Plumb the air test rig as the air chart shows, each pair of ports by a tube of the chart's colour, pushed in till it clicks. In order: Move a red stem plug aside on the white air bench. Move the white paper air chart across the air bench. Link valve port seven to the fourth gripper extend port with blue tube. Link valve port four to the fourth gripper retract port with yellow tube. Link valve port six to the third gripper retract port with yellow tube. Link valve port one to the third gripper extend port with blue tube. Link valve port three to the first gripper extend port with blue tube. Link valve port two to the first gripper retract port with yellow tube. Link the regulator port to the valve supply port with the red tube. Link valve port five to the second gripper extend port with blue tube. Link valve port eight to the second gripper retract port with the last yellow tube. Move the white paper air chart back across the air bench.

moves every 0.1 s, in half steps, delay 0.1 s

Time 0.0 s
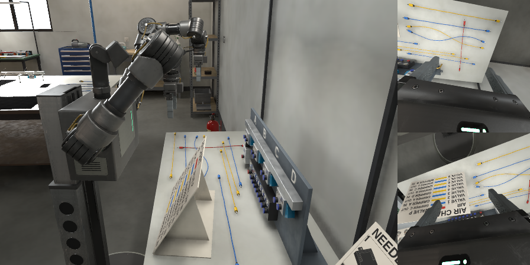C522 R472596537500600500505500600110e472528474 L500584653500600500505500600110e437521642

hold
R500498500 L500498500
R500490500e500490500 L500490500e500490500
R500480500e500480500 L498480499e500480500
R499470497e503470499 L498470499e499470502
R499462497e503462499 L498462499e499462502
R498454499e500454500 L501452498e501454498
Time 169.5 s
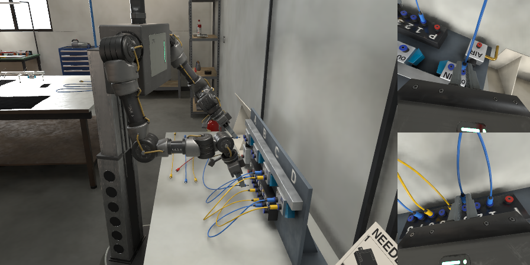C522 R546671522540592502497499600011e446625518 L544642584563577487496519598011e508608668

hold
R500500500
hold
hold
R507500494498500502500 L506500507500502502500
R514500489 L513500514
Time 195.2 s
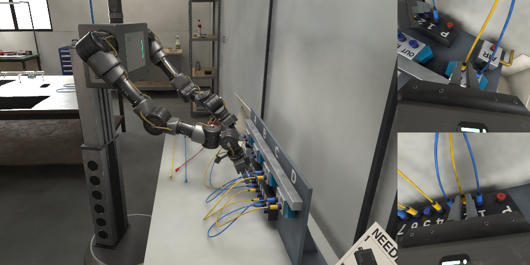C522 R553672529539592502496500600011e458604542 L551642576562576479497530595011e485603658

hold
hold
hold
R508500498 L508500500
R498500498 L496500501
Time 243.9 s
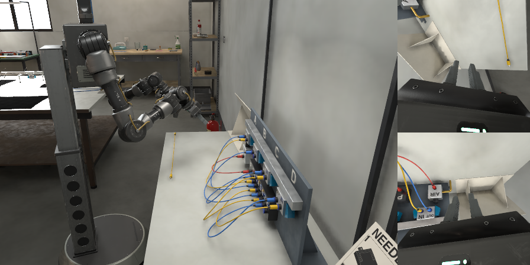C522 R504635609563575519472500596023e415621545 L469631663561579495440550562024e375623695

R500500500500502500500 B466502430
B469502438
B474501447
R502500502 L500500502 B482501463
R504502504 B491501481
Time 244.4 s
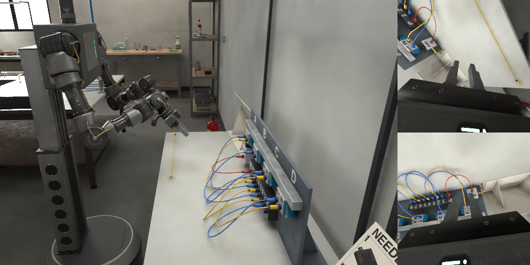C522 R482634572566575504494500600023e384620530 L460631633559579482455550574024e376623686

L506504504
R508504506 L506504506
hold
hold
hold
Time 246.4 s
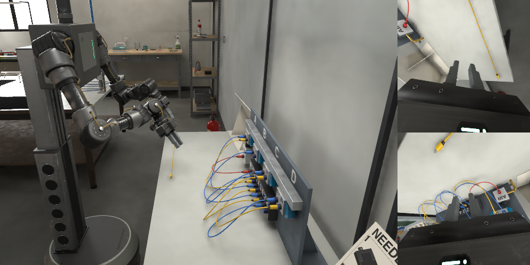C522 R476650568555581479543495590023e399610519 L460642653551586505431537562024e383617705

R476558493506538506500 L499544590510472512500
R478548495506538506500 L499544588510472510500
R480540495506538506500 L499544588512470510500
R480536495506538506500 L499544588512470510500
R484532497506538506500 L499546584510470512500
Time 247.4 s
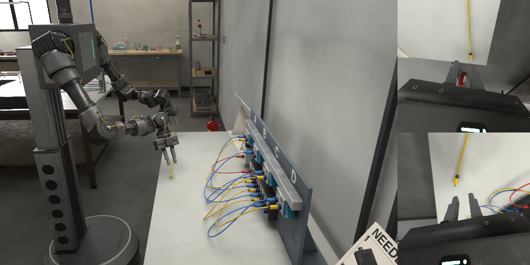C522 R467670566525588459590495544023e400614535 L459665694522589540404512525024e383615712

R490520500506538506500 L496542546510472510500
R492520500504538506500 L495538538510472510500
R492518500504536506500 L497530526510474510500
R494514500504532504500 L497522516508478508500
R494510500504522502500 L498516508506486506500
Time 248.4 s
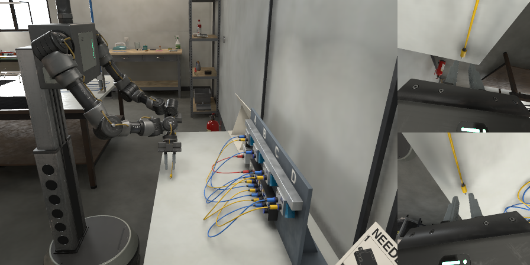C522 R464676566501592460600500503023e401615547 L458676704498586552400500496024e391614705

hold
R502514498 L502514498500498500500
R504528496 L506528496
R504538498498500500500 L506536496
R504536500 L506534498498500500500
R502528500 L502528500
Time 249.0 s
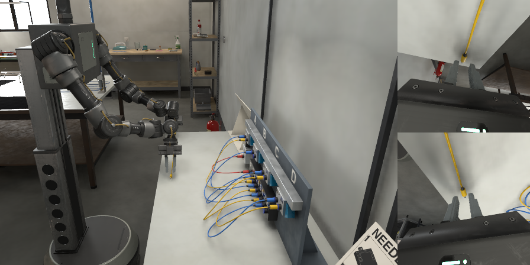C522 R465682565501591459600500503023e401615551 L460681704497586552400500495024e392614700

R498520500 L500522500
R498510500
hold
L500500500
hold
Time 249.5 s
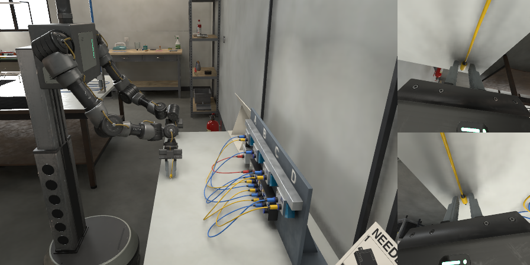C522 R465685565501591459600500503023e401615552 L460685704498586551400500496024e392615698

hold
R500500500500500500476 L500500500500500500476
hold
hold
hold
hold
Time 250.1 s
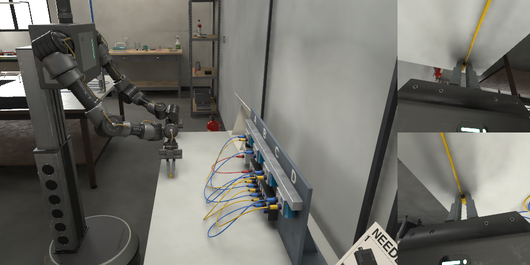C522 R465685565501591459600500503011e401615552 L460685704498586551400500496011e392615698

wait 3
R500486502 L500486498
R502470504500498498500 L500470494500502500500
R508446506500488498500 L500454490502510498500
R514430509498478496500 L501446482502522496500
R528412503496468496500 L503438472502532496500
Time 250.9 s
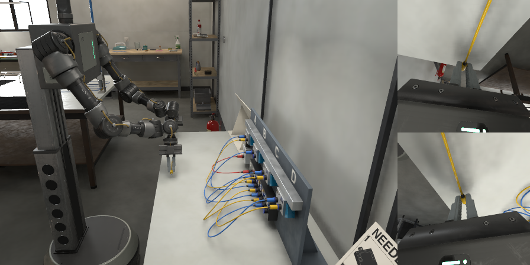C522 R467676567506591459599498511011e402614547 L460677702503585552400501503011e391614704

R538406499496462496500 L507436462502538496500
R546408494496460496500 L512438452502540496500
R544420490494460496500 L514442442502540496500
R543430486494460494500 L515446432502540496500
R539436483494460494500 L513450422502542496500
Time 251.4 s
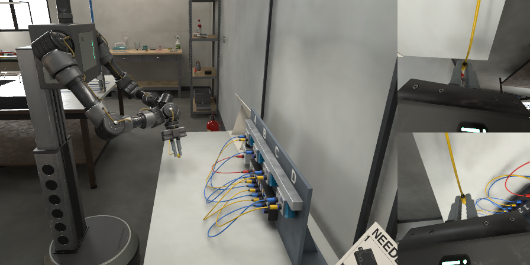C522 R477655565524589460590495543011e407609535 L463662689523584549407505536011e392610712

R537442485494460494500 L511454414504542496500
R533450485494460494500 L507460408504540496500
R531458485494460494500 L506464404504540494500
R529460485494460494500 L504466398504540494500
R525464485494460492500 L502468396504540494500
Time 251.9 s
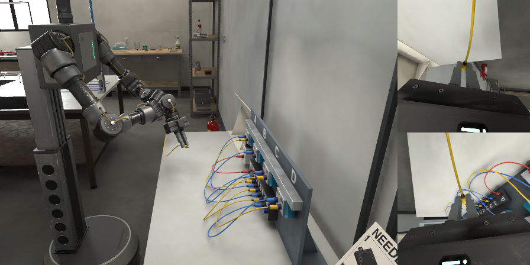C522 R485643561541585467569494572011e407608528 L465652667543581541425506566011e400607709

R523468487494460492500 L502472390506540496500
R521474487494460494500 L500476388506540494500
R520474489492460492500 L500478386506540492500
R518478489492460492500 L500480388506540492500
R516480491492460492500 L500482390506540492500
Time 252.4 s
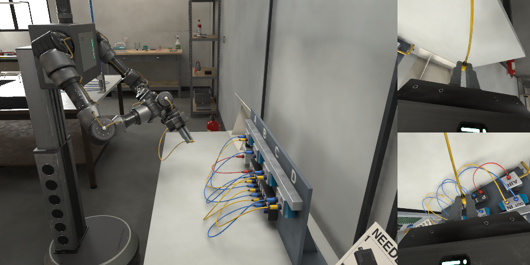C522 R490636558556580480540495591011e400611524 L465646639559576528452505588011e410603698

R514482493494460492500 L500486394506540492500
R514484493494460492500 L502490400506540490500
R512488494494462492500 L501494414506538490500
R510492496494464492500 L501496428506536492500
R506494498494470494500 L502498454504532494500
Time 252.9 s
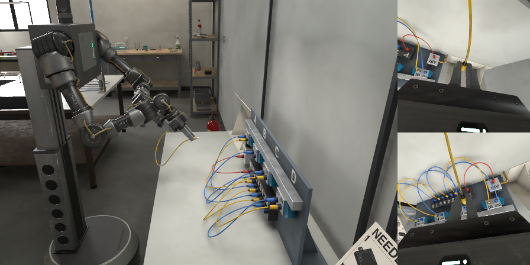C522 R494632557565576497507498600011e390619536 L465644616571569511484502599011e417598687

R502498500496476496500 L501498472504526496500
hold
hold
R500500500498500500500
hold
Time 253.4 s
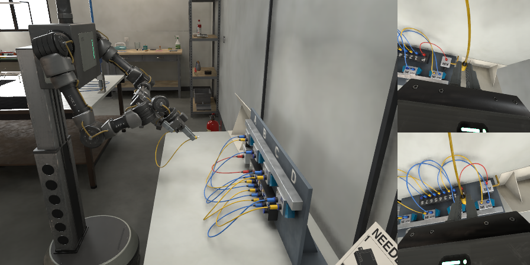C522 R494632557566575502496500600011e387621542 L465644612573568503495500600011e418597687

R500500500
hold
hold
L500500500 B502500494
B507500483
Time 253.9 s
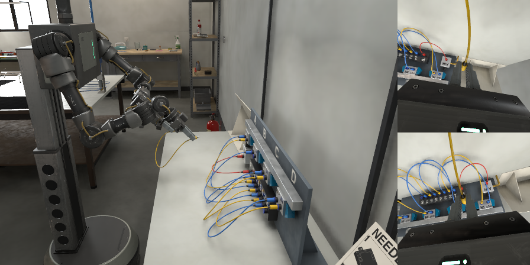C522 R494632556566575501497501600011e387621542 L465644612573568503496500600011e419597686

B513500469
R502502494 L504502496500502500500 B518499456
B522499445
R502502496502500500500 L502500496 B525499438
B528498430
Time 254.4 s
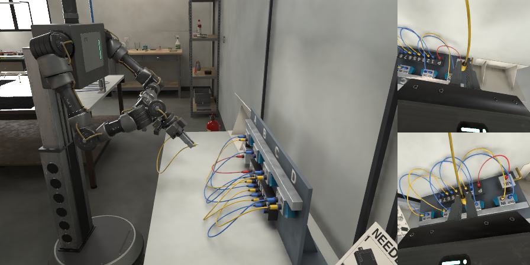C522 R492632529566575490514501599011e384621534 L473644589573568490513500599011e440596671

R498500498 B530498425
B531498424
B532498424
B530498426
B528498431
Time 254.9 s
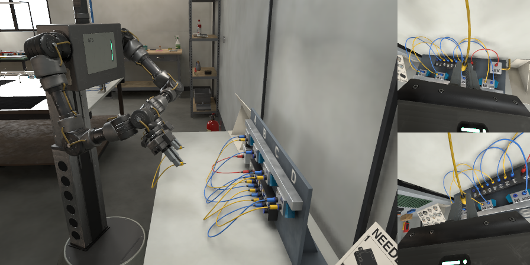C522 R478632486561575473541500591011e376621522 L477644549567568470541500591011e468597637

B525498439
L496498502 B521499449
R499498503 B516499461
B512499471
R501498504 L501498504 B507499484
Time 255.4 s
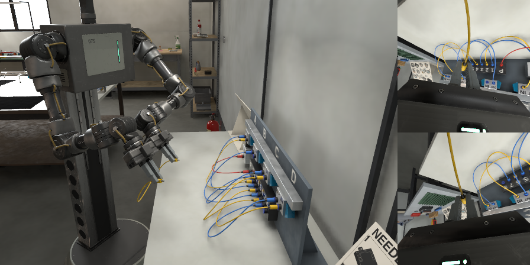C522 R463632462555575462557500583011e370621515 L474644523561568459556500583011e480597612

R502498503 L501498504 B505500498
B513500510
B527500520
B541501529
R514510496 L514508496501498502500 B551501538
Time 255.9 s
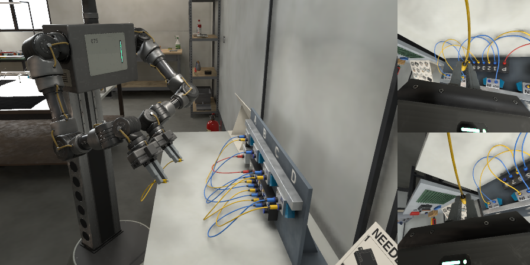C522 R477631461557574464553500585011e382621509 L485643523563567461553500585011e489596611

B558502542
R505502501 B560502543
B559502541
B555502538
R496498502500498500500 B546501533
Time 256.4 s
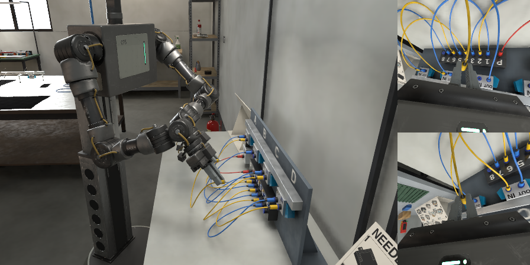C522 R526632463561575473540500592011e423621496 L524644525568568472539500592011e513597613

B535501524
L496498500 B521500514
R489494500
hold
hold
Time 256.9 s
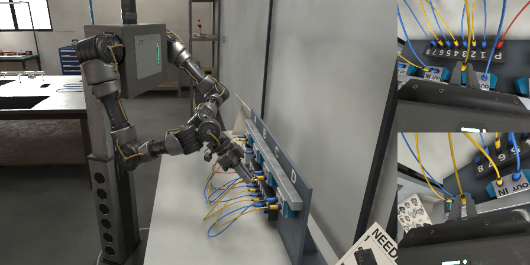C522 R541632465562575477534500594011e437621494 L536644528569568475534500594011e521597615

R500498500 L497498499
hold
hold
hold
hold
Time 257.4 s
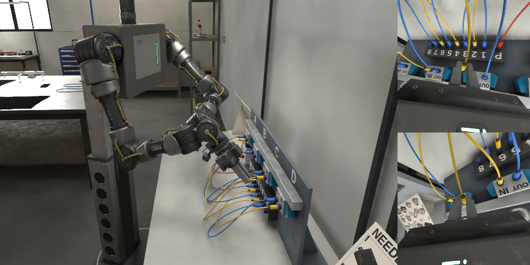C522 R541632465562575477535500594011e437621494 L536644527569568475534500594011e521597614

hold
hold
hold
hold
hold
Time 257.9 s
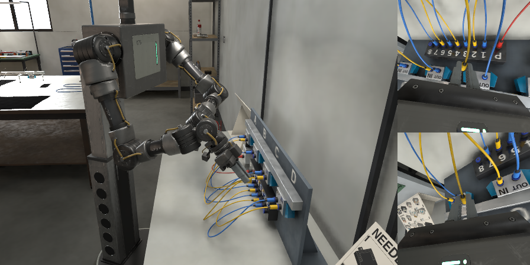C522 R540632465562575477535500594011e437621494 L535644527569568475534500594011e521597614

hold
hold
hold
hold
hold
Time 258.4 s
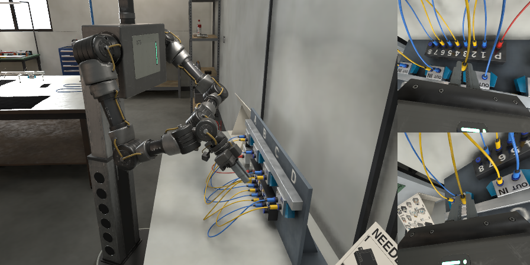C522 R540632465562575477535500594011e437621494 L535644527569568475534500594011e521597614

R505514513504494505500 L505496502498496505500
R512528527511488511500 L514492503493492511500
R520536542517484517500 L519488506490488514500
R523536549519482523500 L524484508489484517500
R523538545520480525500 L526482507487482518500
